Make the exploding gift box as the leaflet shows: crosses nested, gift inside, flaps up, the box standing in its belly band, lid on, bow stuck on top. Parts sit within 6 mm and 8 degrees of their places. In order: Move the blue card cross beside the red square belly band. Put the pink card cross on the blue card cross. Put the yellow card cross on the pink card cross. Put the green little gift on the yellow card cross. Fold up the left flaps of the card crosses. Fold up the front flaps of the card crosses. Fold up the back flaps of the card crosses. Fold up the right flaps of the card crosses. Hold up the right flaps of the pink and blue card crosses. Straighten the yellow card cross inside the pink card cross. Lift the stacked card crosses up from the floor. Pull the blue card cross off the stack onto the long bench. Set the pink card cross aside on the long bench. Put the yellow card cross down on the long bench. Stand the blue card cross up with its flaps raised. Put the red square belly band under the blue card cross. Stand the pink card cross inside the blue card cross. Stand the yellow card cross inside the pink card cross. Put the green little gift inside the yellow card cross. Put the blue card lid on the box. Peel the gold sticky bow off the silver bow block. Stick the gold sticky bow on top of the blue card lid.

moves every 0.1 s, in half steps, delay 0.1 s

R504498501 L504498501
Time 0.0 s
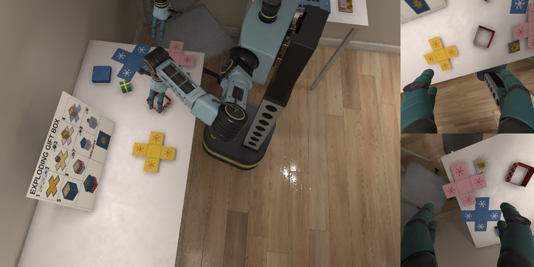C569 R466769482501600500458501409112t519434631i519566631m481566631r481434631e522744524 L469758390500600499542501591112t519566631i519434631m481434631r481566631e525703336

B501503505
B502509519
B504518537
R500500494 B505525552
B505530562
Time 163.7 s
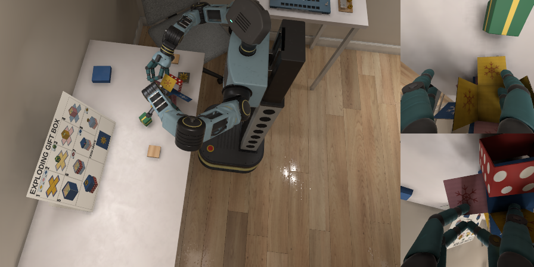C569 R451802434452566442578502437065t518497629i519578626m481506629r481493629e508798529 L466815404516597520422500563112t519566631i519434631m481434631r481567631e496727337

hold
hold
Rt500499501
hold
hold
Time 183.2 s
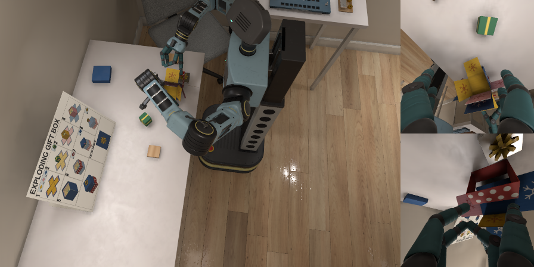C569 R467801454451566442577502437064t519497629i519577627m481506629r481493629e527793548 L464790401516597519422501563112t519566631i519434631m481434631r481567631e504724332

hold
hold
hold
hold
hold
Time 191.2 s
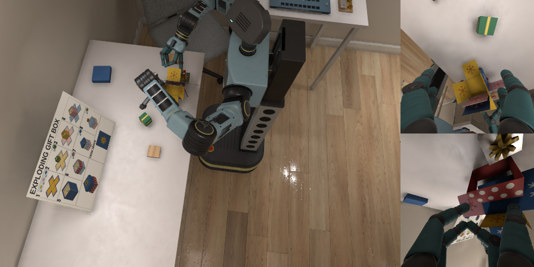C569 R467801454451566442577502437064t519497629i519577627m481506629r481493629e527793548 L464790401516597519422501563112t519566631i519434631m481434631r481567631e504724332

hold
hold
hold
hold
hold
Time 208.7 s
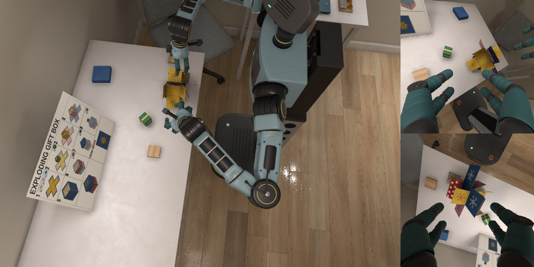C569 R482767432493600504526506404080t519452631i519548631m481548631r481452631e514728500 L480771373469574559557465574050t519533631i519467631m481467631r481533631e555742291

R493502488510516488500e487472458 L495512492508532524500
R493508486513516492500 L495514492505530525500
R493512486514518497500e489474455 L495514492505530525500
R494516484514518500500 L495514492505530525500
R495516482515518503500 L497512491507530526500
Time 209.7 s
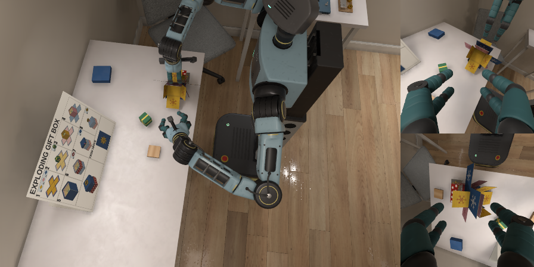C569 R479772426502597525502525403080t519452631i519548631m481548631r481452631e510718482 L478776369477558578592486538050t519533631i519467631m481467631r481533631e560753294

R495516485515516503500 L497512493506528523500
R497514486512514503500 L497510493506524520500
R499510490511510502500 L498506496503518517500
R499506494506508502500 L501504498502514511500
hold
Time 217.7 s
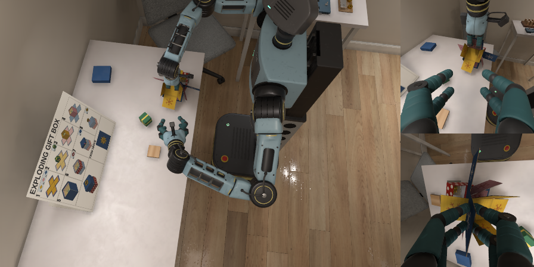C569 R477794428504594534490535407000t519499628i519514628m481507629r481494629e509727476 L477779367484551585598500518050t519533631i519467631m481467631r481533631e557758296

hold
hold
hold
Rt500506497
hold
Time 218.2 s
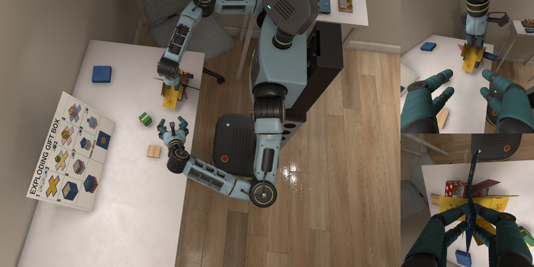C569 R477794428504594534490535407000t518500628i519513628m481507629r481494629e509727476 L477779367484551585598500518050t519533631i519467631m481467631r481533631e557758296

hold
hold
hold
hold
hold
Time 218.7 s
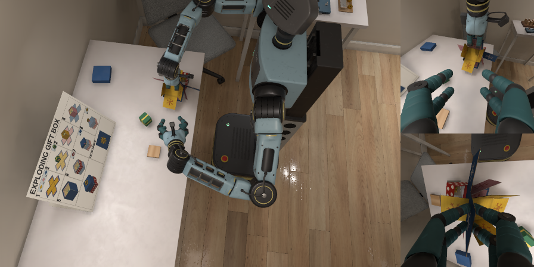C569 R477794428504594534490535407000t519500628i519513628m481507629r481495629e509727476 L477779367484551585598500518050t519533631i519467631m481467631r481533631e557758296

hold
hold
hold
hold
hold
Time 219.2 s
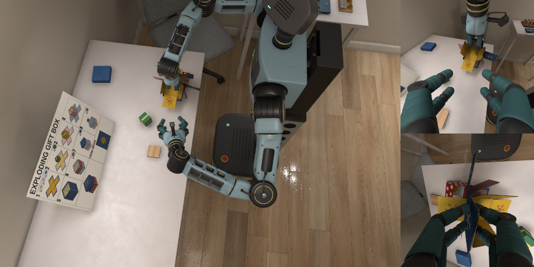C569 R477794428504594534490535407000t519500628i519514628m481508629r481495629e509727476 L477779367484551585598500518050t519533631i519467631m481467631r481533631e557758296

hold
hold
R502498501t500505497m500484491
R499496497496500502500
R499494494494500501500
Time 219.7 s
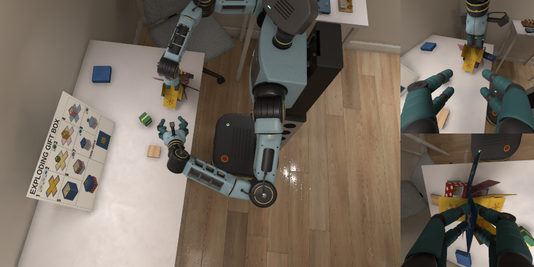C569 R476794428504594534490535407000t519500628i519514628m481508629r481495629e509727476 L477779368484551585598500518050t519533631i519467631m481467631r481533631e557758296

R498492492492500502500
R498490492490500501500m500483491
R497490491490500501500i500489496m500484492r500513494
R497490491490500501500m500483492
R497492491490500501500t500505498i500490496
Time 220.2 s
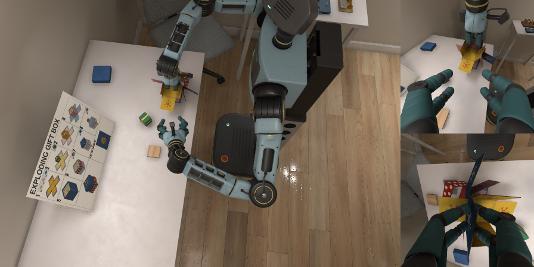C569 R475792426504596529490529405000t519500628i519513629m481508629r481495629e509727477 L477779368484551585598500518050t519533631i519467631m481467631r481533631e557758296

R498492492489500502500i500487494
R498492492489500502500t500507497i500489495m500483492r500514493
R498490492489500502500r500515492
R498490492490500501500
R497492491489500502500m500483491
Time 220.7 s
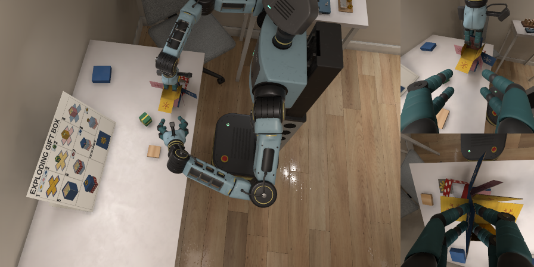C569 R474791423503598522490522403000t519499628i519513629m481508630r481494629e509727478 L477779368484551585598500518050t519533631i519467631m481467631r481533631e557758296

R497492491487500501500t500507496
R497492491487500501500t500508496i500488495
R497492493486500500500r500515492
R497492493484500502500
R497492493484500502500
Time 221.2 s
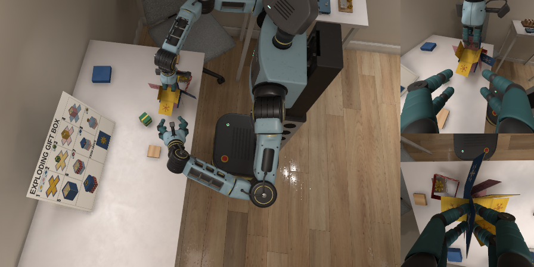C569 R473789421502599513490513401000t519500628i519513629m481508630r481495629e509727480 L477779367484551585598500518050t519533631i519467631m481467631r481533631e557758296

R497490491483500503500
R497490491482500502500
R495492492482500502500
R497492491482500502500
R495492492482500502500
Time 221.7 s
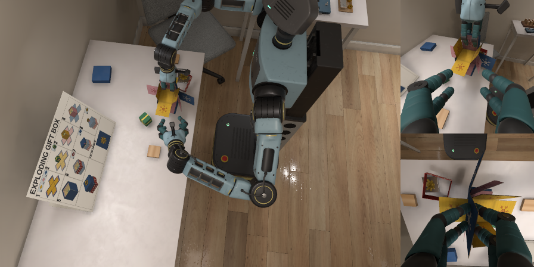C569 R472788418500600501490501401000t519500628i519513629m481508630r481495629e510728484 L477779367484551585598500518050t519533631i519467631m481467631r481533631e557758296

R497492491482500502500
R497492491482500502500
R497494491482500502500
R495494492482500502500e503504517
R495492492480500501500
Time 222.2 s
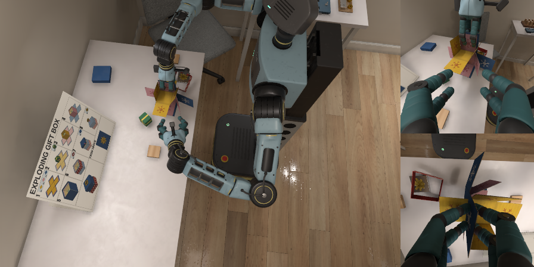C569 R471787416499599489490489401000t519500628i519513629m481508630r481495629e510730488 L477779367484551585598500518050t519533631i519467631m481467631r481533631e557758296

R495492492480500501500
R497494493482500502500
R498494496486500503500
R498494496489500502500
hold
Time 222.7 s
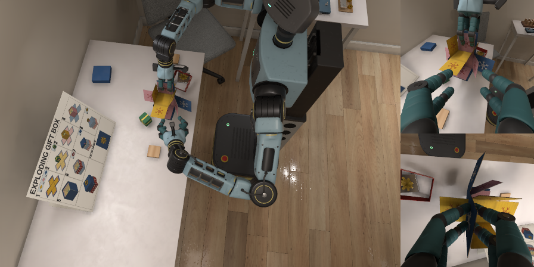C569 R469785414497597477490477403000t519500628i519513629m481508630r481495629e511731492 L477779368484551585598501518050t519533631i519467631m481467631r481533631e557757296

hold
hold
hold
hold
hold
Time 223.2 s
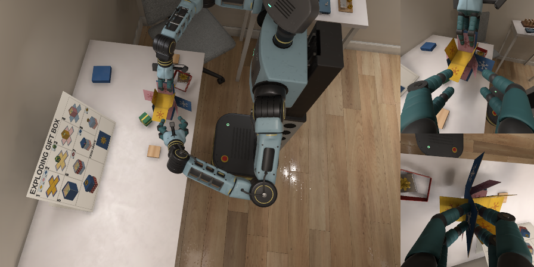C569 R469785414497597475490475404000t519500628i519513629m481508630r481495629e511731492 L477779367484551585598500518050t519533631i519467631m481467631r481533631e557757296

hold
hold
hold
hold
hold
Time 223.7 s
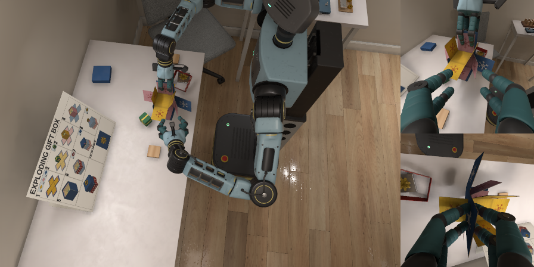C569 R469785414497597475490475404000t519500628i519513629m481508630r481495629e511731492 L477779367484551585598500518050t519533631i519467631m481467631r481533631e557757296

hold
hold
hold
hold
hold
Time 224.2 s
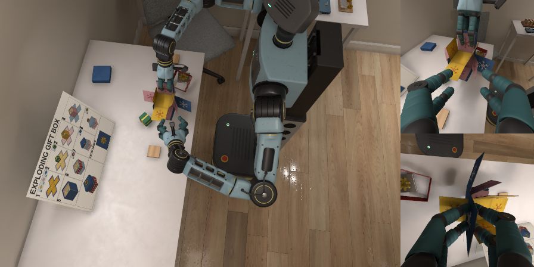C569 R469785414497597475490475404000t519500628i519513629m481508630r481495629e511731492 L477779367484551585598500518050t519533631i519467631m481467631r481533631e557757296

hold
hold
hold
hold
hold
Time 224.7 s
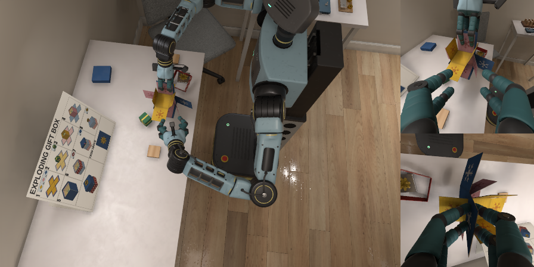C569 R469785414497597475490475404000t519500628i519513629m481508630r481495629e511731492 L477779367484551585598500518050t519533631i519467631m481467631r481533631e557757296

hold
hold
hold
hold
hold
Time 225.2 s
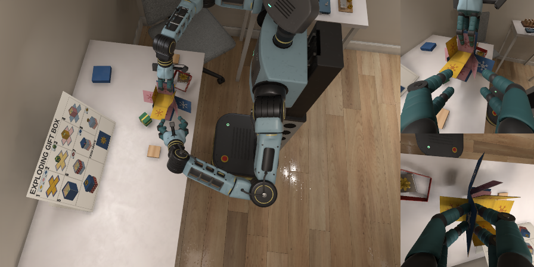C569 R469785414497597475490475404000t519500628i519513629m481508630r481495629e511731492 L477779367484551585598500518050t519533631i519467631m481467631r481533631e557757296

hold
hold
hold
Rt499507497i500486494
hold
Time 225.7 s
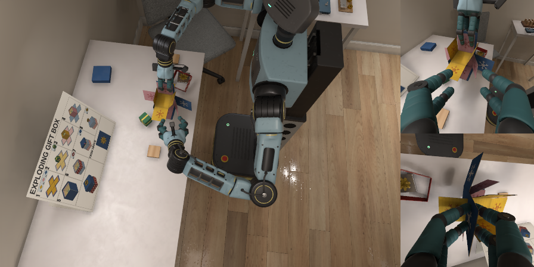C569 R469785414497597475490475404000t519500628i519513629m481508630r481495629e511731492 L477779367484551585598500518050t519533631i519467631m481467631r481533631e557757296

hold
hold
hold
hold
hold
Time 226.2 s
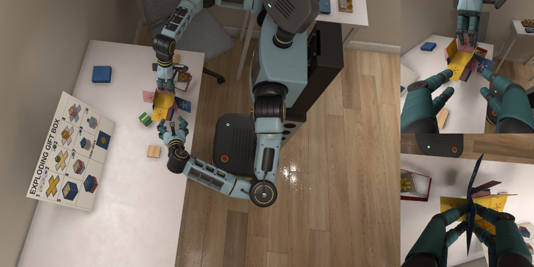C569 R469785414497597475490475404000t518500629i519513629m481508630r481495629e511731492 L477779367484551585598500518050t519533631i519467631m481467631r481533631e557757296

hold
hold
hold
Rt500508495i500488494m500484492r500514493
hold
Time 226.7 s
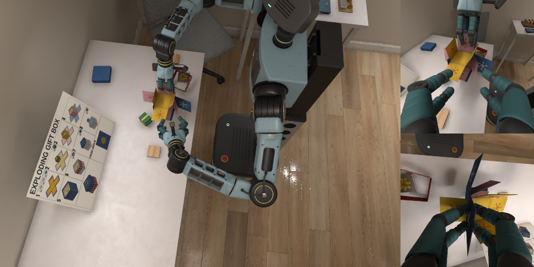C569 R469785414497597475490475404000t518500629i519513629m481508630r481495629e511731492 L477779367484551585598500518050t519533631i519467631m481467631r481533631e557757296

hold
hold
hold
hold
hold
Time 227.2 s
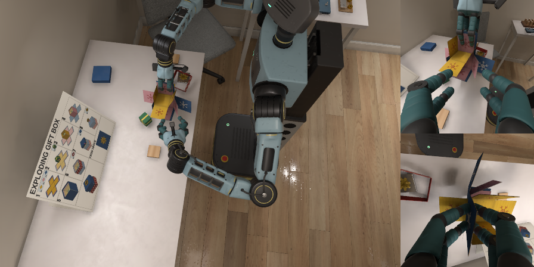C569 R469785414497597475490475404000t518500629i519513628m481508630r481495629e511731492 L477779367484551585598500518050t519533631i519467631m481467631r481533631e557757296

hold
hold
hold
hold
Rm500485493
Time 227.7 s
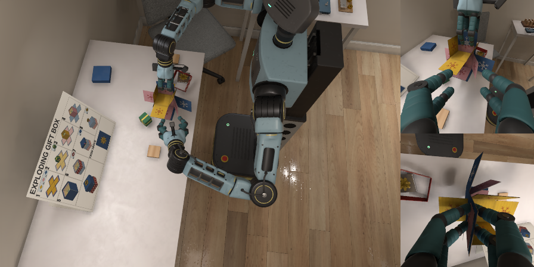C569 R469785414497597475490475404000t518500628i519513628m481508630r481496629e511731492 L477779367484551585598500518050t519533631i519467631m481467631r481533631e557757296

Ri500485494m500482491r500516491
Ri500488495m500485493r500514493
hold
hold
hold
